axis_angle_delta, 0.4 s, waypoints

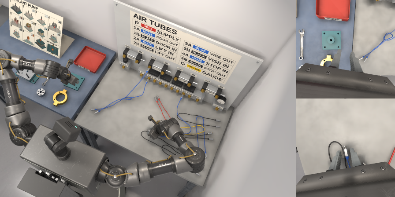R 449 -288 16, 6 40 -91, 99 -15 0, 28. L 495 239 201, 34 -7 -94, -20 -98 0, 28. Base. Camera -132 -440 1692, 42 14 -90, 40 -92 5

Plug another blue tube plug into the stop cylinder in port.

right position: 0.0 0.0 0.0; rotation: 0.60 -0.80 0.01 0.2; gripper: 0.0
left position: 0.0 0.0 0.0
base: 0.0 0.0 0.0
